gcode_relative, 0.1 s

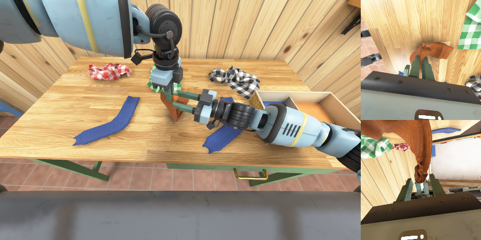R 512 6 933, 36 93 -4, -93 36 -8, 44. L 527 39 935, 0 0 -100, 93 -36 0, 8. Base. Head 0 55. Camera 204 0 1245, 57 0 -82, 0 -100 0

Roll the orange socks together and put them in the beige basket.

T1 G91 G1 X2.5 Y4.7 Z-1.0 A0.5 B0.3 C0.1 S43.7
T2 G91 G1 X0.0 Y0.0 Z0.0 A0.0 B0.0 C0.0 S7.3
